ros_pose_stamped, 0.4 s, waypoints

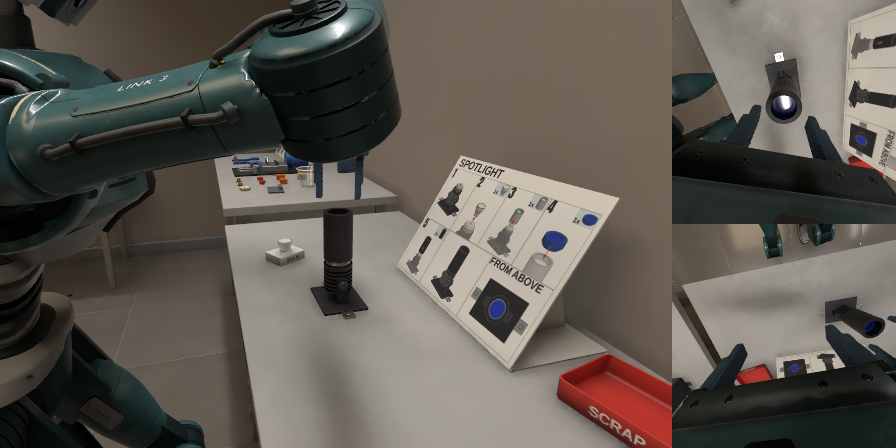R 394 -136 331, 0 0 -100, 0 100 0, 110. L 482 77 227, 0 0 -100, 89 -46 0, 62. Base. Camera 209 -683 419, 32 90 -30, 94 -33 0
right_pose: {position: {x: 0.3938, y: -0.1364, z: 0.3313}, orientation: {x: -0.001, y: -1.000, z: 0.000, w: 0.000}}
right_gripper: {position: 0.1100}
left_pose: {position: {x: 0.4821, y: 0.0770, z: 0.2271}, orientation: {x: -0.854, y: -0.520, z: 0.003, w: 0.001}}
left_gripper: {position: 0.0623}
base: {forward: 0.0000, left: 0.0000, turn_left: 0.000}

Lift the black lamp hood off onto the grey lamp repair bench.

left_pose: {position: {x: 0.4818, y: 0.0770, z: 0.2030}, orientation: {x: -0.947, y: -0.322, z: 0.000, w: -0.001}}
left_gripper: {position: 0.0758}
